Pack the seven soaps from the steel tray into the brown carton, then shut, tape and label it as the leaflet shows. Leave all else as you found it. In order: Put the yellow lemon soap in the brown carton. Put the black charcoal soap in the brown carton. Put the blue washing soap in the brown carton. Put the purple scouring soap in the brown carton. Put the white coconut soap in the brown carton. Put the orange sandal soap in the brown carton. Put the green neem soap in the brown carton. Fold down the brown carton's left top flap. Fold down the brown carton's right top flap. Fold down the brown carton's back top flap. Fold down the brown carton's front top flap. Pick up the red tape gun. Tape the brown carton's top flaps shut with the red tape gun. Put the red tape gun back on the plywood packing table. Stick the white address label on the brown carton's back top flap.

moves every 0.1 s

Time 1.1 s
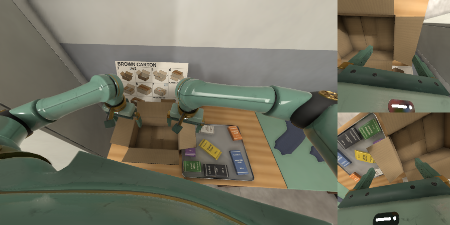C556 R517620307500600501403500524110e587560288 L452622316500600498403500522110e388579290

hold
hold
R499499503501500501500
R498499509504501503500e501498500
R497499516506501504500e503498499
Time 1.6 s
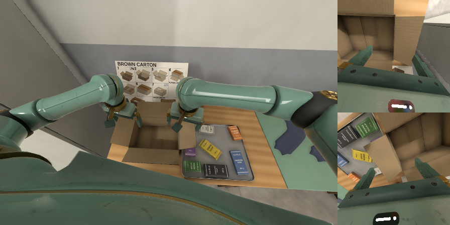C556 R516620310498600505403497525110e587560288 L453623316500600498403500522110e388579290

R496498523508501506500e504498499 L500499499
R495496529511501507500e506498498
R495493536515501509500e508497498
R495489543518500510500e509496497
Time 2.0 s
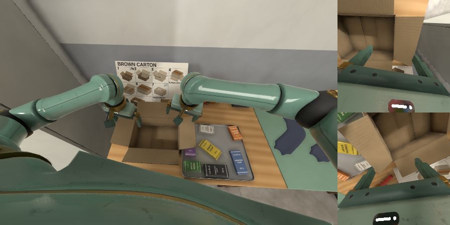C556 R514618323487597522405482524110e589559288 L452622316500600498403500522110e388579290

R496484549521498511500e510496497
R496477555524496511500e511495496
R498471557528493510500e511496496
R500463558531491508500e513495495
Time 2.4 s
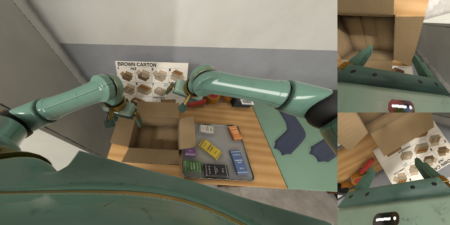C556 R513608347472580552407463507110e593557286 L452622316500600498403500522110e388579289

R502455556534488507500e513495495
R503448552537486504500e514494494
R504442545539483501500e514495493
R505441535540481497500e514495493
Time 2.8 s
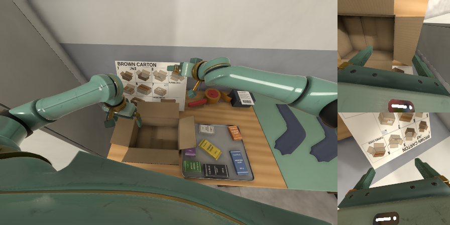C556 R514586368454544577412467467110e598554284 L452622316500600498403500522110e388579290

R505441524541479492500e515494492
R504446512541477488500e514496492
R503453502539476484500e514497491
R504464492538476481500e513498491
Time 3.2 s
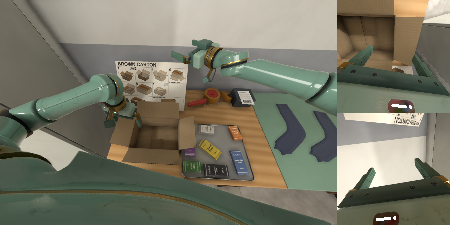C556 R515565372433511574427513432110e604551281 L452622316500600498403500522110e388579290

R505475486535476478500
R507489481532476475500
R511500479529477473500
R515511478525478472500e511496492
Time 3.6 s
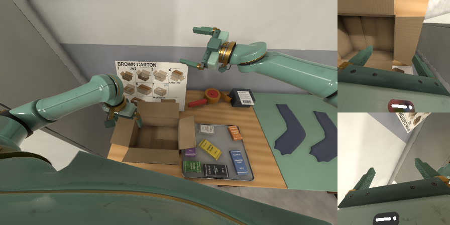C556 R519562364415512552467565432110e609548278 L452623316500600498403500522110e388579289

R520518479521479472500e510496492
R525524480517480472500e509496493
R529526482513482473500e508495493
R532528485510485474500e507495494
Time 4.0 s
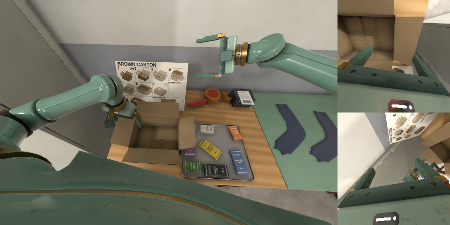C556 R530572356413536534514584447110e613547274 L452623316500600498403500522110e388579290

R533526487507487476500e506495495
R533524489505489478500e506496495
R531520491503491481500e504496497
R527516492502492484500e503496497
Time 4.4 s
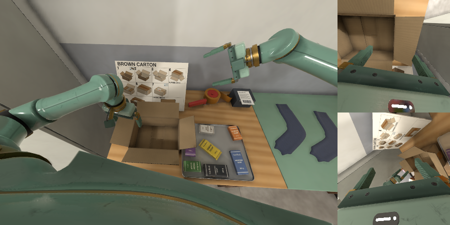C556 R544582352423559524546578457110e616545272 L452622316500600498403500522110e388579290

R523512493501494488500e503497497
R518509495500496491500e502498498
R511506497500498494500
R505502498500499497500
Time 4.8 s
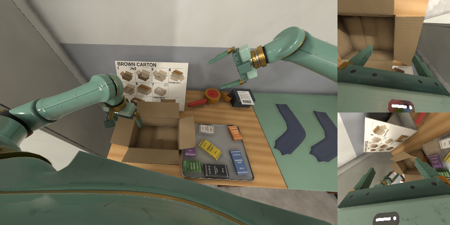C556 R550585350429567521556573461110e617544271 L452622316500600498403500522110e388579290

hold
R500500499
hold
R500500500500500500490
R514501496498499495500
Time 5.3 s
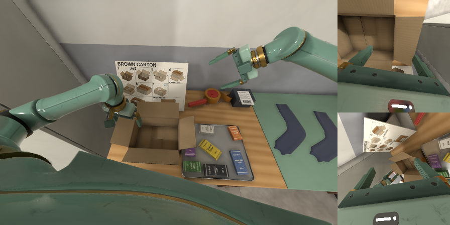C556 R551586350430568520558571461100e617544271 L452622316500600498403500522110e388579290

R537504489495497487500
R553507484493496481500
R558508481492496479500
R559508481492496479500
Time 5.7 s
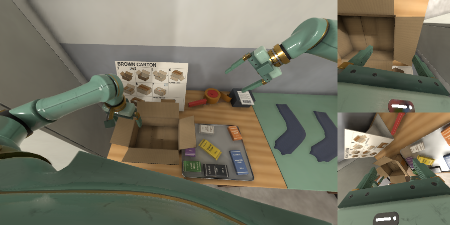C556 R573589343449586510576550458100e619537268 L452622316500600498403500522110e388579290

R561508482492496478500
R561509481491496478500
R562509481491496478500
R561508481492496479500
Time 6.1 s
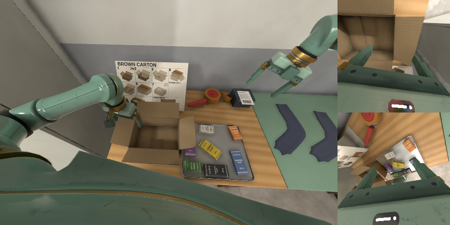C556 R599593335477597497589519459100e621530265 L452622316500600498403500522110e388579290

R561507480492496479500
R546505483494497484500
R522502490497498491500
hold
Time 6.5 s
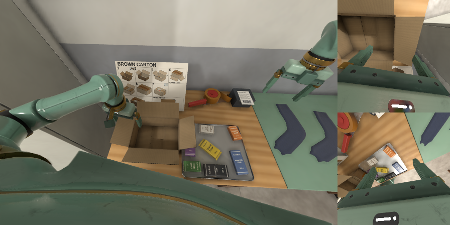C556 R614594329495599490592501461100e621526263 L452622316500600498403500522110e388579290

R500499499499500499500
hold
hold
hold
B497500505
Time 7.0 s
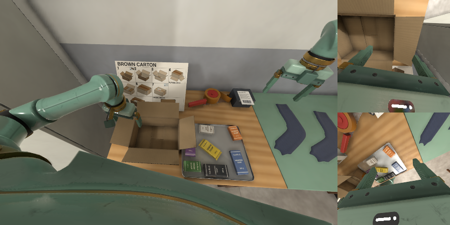C556 R614594329495599489592500461100e621526264 L452622316500600498403500522110e388579290

B490499518
B481497535
B473495550
B468494560
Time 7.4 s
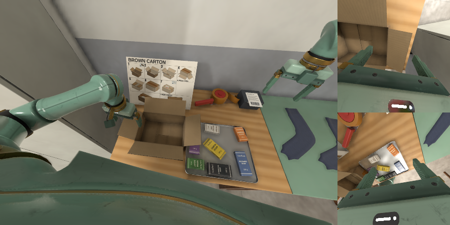C556 R614594329495599489592500461100e621526263 L452622316500600498403500522110e388579289

B465494566
B464494567
B467495561
B473496550
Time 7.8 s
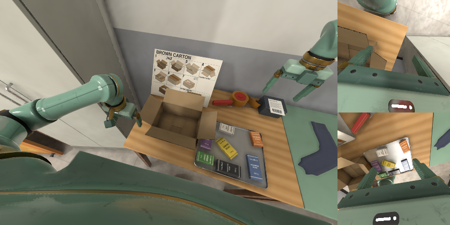C556 R614594329496599489592500461100e622526264 L453622316500600498403500522110e388579290

B481497535
B491498517
hold
hold
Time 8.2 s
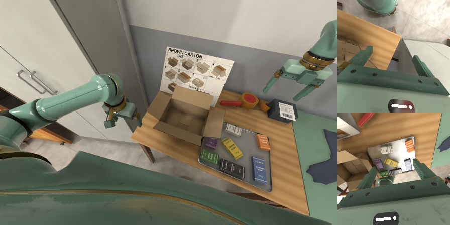C556 R614594329496599489592500461100e621526264 L452622316500600498403500522110e388579290

hold
hold
hold
hold
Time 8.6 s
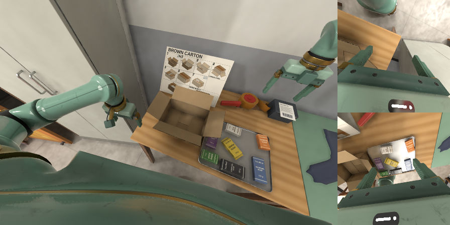C556 R614594329495599489592500461100e621526264 L452622316500600498403500522110e388579290

hold
hold
L500500500500502500500
L501500501499505500500
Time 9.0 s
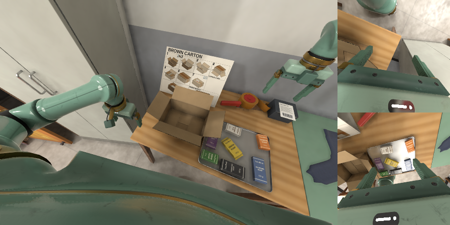C556 R614594329495599489592500461100e621526264 L453622316500600498403500523110e388579290

L502500503499508499500
L503500504499510499500e502498504
L504500505499513498500e502497505
L505500506498516498500e503497507
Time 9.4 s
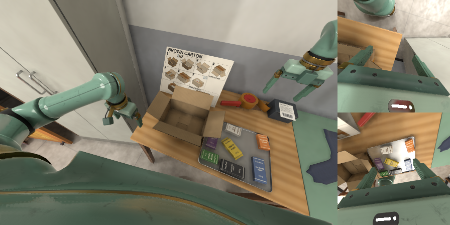C556 R614594329495599489592500461100e621526264 L454623318501600496407502537110e389578291

L506501507498518498500e504498507
L506500508498520497500e505497508
L507500509498523497500e505497508
L507499511499525496500e506497509
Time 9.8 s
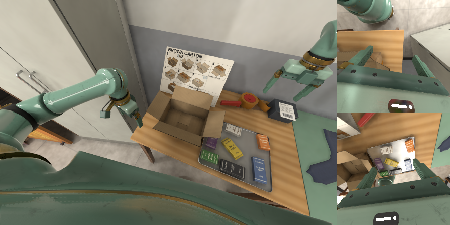C556 R614594329495599489592500461100e621526264 L457623322503600492422507563110e391577294

L508499512499527495500e506496510
L509499513499528494500e506495510
L509498515500530494500e507494511
L509496516501532493500e507493511
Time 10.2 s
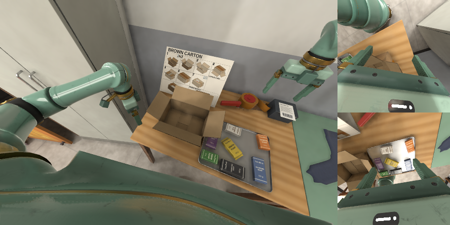C556 R614594329495599489592500461100e621526263 L461623329507599489455513588110e394575299

L510496516501533493500e507493512
L509495517502533492500e508492512
L510495518503534492500e507492511
L510493520504534491500e508490512
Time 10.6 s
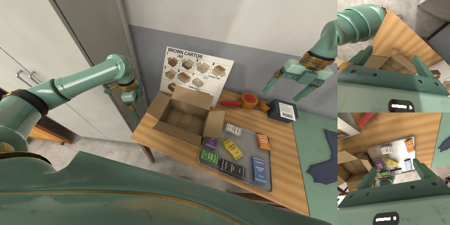C556 R614594329495599489592500461100e621526263 L467621336512598486504513599110e397572304

L509492521505534491500e508490512
L509491521506534491500e507489511
L509491521507534491500e507488511
L508490522508534490500e507488510
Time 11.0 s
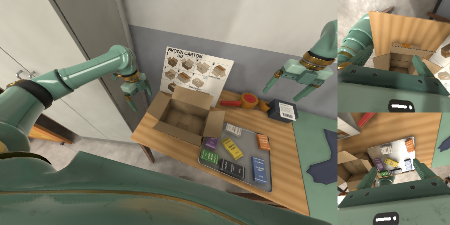C556 R614594329495599489592500461100e621526263 L471618344517598486547505588110e401567309

L507489523509533491500e507488510
L507488523510532491500e507487510
L507487522510531492500e507487509
L506486522511529492500e507487508
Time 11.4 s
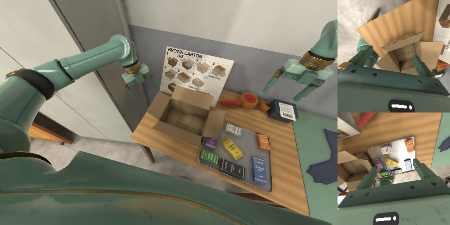C556 R614594329495599489592500461100e621526263 L476612354524596488585485551110e404562313

L505486522511528493500e506487507
L504487521511526493500e505488507
L504487520511524494500e505488506
L503487519511522495500e505490505
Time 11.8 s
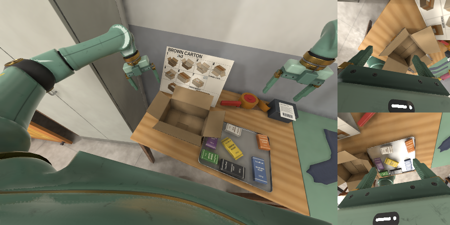C556 R614594329495599489592500461100e621526263 L478607362530595493595471512110e407557316

L502487518511521495500e504489505
L501488516510519496500e503490504
L501488515509516497500e503490503
L501489512508514498500e504493503
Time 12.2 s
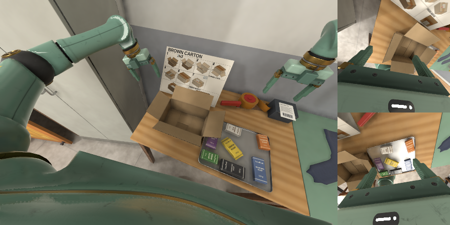C556 R614594329495599489592500461100e621526263 L479602368534594497592466481110e409552318

L501491510507512498500e503495502
L501493508506509498500e501495501
L500495506505507499500e500495501
L499496504503504499500e500496501
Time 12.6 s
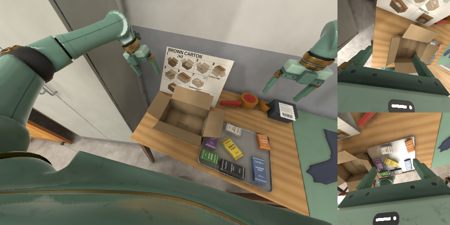C556 R614594329495599489592500461100e621526264 L479599372536593500587466465110e410550319

L500497502502502499500
hold
hold
hold
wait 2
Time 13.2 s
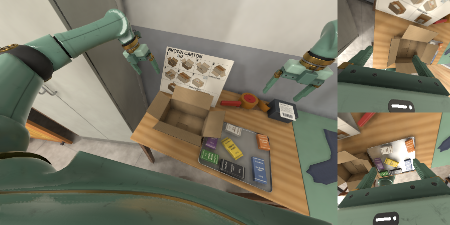C556 R614594329495599489592500461100e621526264 L479598372537593501586466462110e410550319

L499499499
hold
L499499499
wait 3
R500504500e501506500 L500504499e502510501
R500512500e503515501 L500512500e503525501
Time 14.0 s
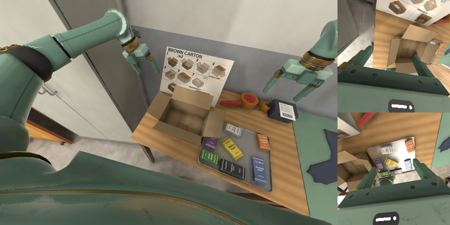C556 R614594329495599489592500461100e621527264 L479598372537593501586466462110e409551319

R500521500e504524501 L501521500499500500500e503536501
R500526500e505528501 L501526500e503539502
R500525500e505528501 L500525500e501536502
R500522499e505527501 L500523500e500533502
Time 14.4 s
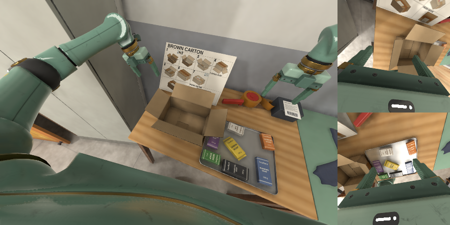C556 R613597327495599489592500461100e623529261 L478600370537593500586465463110e410558317

R500520499500500500500e505526500 L500520499e500531502
R500517499e505524500 L500517499e499528502
R500511499e505521499 L500510499e499523503
R500503499e504511499 Le499513502
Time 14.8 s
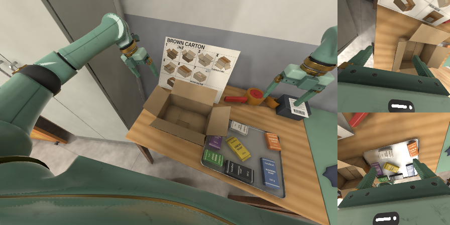C556 R612595324496599489592500461100e624531258 L477599367537593500586466463110e408561315

L500499499501500500500
hold
hold
hold
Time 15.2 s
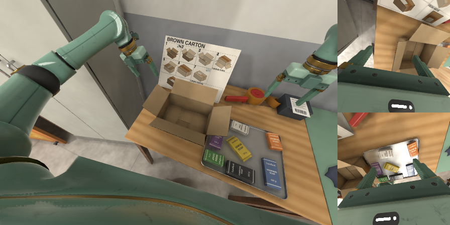C556 R612593324495599489592500461100e625530258 L477597367537593501586466462110e408561315

R489513488501490500476
R478526477503480500500
R473533472504476500500
R474532472503476501500
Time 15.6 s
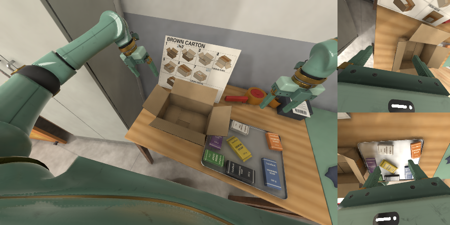C556 R605602317498600491599500483076e628534253 L477598367537593501586466462110e408561315

R473533472502476501500
R473532472503476501500
R473531471503476501500
R474531470503476501500
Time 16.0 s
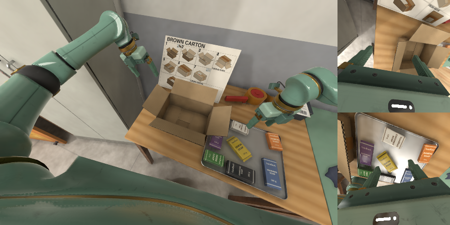C556 R594616305500600495598501519076e631540248 L477598367537593501586466462110e408561315

R475531472503477500500
R476528475503478500500
R483518485502486501500
R492508494
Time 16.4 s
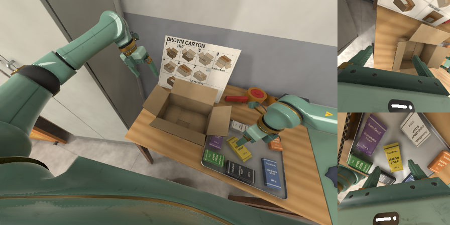C556 R585627296501600499589500545076e631544247 L477598367537593501586466462110e408561315

R498502499500499500500
hold
hold
R501499500
